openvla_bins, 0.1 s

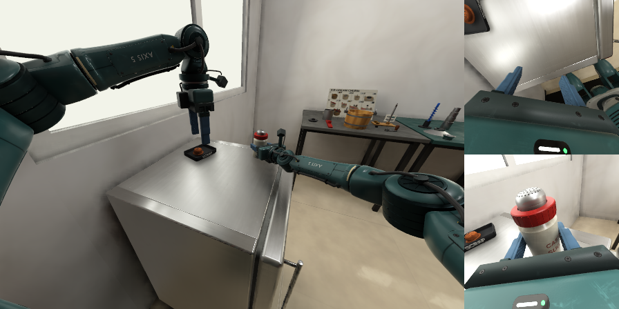R 125 -43 712, -32 -32 89, 95 -15 29, 59. L -90 -56 434, -1 88 47, 50 41 -76, 75. Base. Camera 1208, 0 -88 -47

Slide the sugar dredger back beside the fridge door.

128 129 128 128 128 128 115 128 128 128 128 128 128 175 128 128 128
